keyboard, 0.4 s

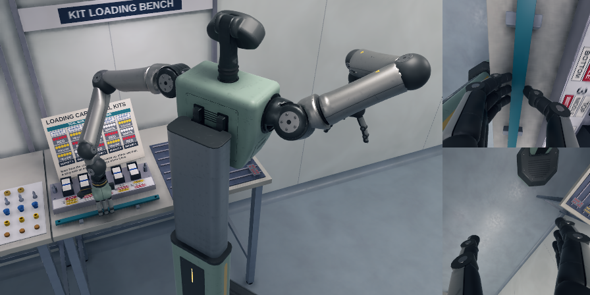R 489 913 1319, 0 100 0, -83 0 56, 126, tips 0 -75 145, 23 74 147, 0 74 147, -23 74 147. L -483 1291 1276, 0 100 0, -37 0 93, 18, tips 0 20 145, 23 -15 147, 0 -15 147, -23 -15 147. Base. Camera 1312, 1 60 80, 100 -1 0

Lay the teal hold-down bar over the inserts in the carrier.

L> r5 x17 thumb 0 -13 -9 index 0 9 -3 middle 0 8 -4 ring 0 8 -4
